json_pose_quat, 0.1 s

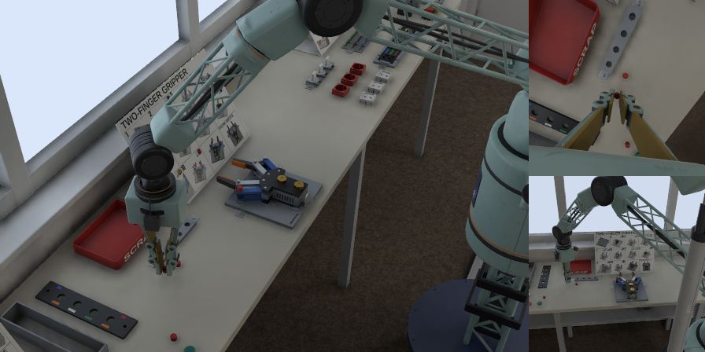R 731 642 855, 0 0 -100, -94 -33 0, 13. Base. Camera -1 1554 2105, 35 -68 -65, -89 -46 0
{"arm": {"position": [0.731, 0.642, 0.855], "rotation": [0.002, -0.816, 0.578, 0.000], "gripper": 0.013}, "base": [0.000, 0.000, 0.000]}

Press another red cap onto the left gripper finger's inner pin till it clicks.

{"arm": {"position": [0.729, 0.593, 0.868], "rotation": [0.000, -0.816, 0.578, 0.002], "gripper": 0.000}}
